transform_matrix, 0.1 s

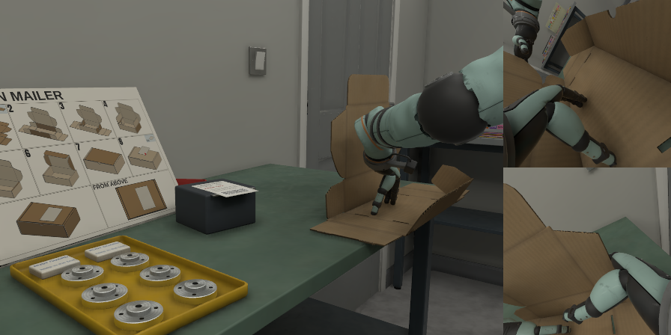R 555 -108 130, 10 93 -34, 96 -18 -21, 66, tips 13 0 105, 18 78 105, 3 80 105. L 518 48 12, 18 -1 -98, -10 99 -3, 81, tips 13 12 103, 18 -89 104, 3 -90 105. Base. Camera 68 985 276, 65 -74 -18, -75 -66 0
right matrix: 0.261 0.960 0.100 0.555 0.306 -0.180 0.935 -0.108 0.916 -0.213 -0.341 0.130; gripper: 0.066; thumb: 0.013 0.000 0.105; index: 0.018 0.078 0.105; middle: 0.003 0.080 0.105
left matrix: -0.979 -0.104 0.178 0.518 -0.107 0.994 -0.007 0.048 -0.176 -0.026 -0.984 0.012; gripper: 0.081; thumb: 0.013 0.012 0.103; index: 0.018 -0.089 0.104; middle: 0.003 -0.090 0.105
base: 0.000 0.000 0.000

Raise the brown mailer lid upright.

right matrix: 0.242 0.967 0.079 0.552 0.312 -0.155 0.937 -0.107 0.919 -0.202 -0.340 0.131; gripper: 0.064; index: 0.019 0.076 0.105; middle: 0.003 0.078 0.105
left matrix: -0.980 -0.101 0.174 0.518 -0.104 0.995 -0.010 0.048 -0.172 -0.028 -0.985 0.004; gripper: 0.073; thumb: 0.013 0.005 0.104; middle: 0.003 -0.092 0.106
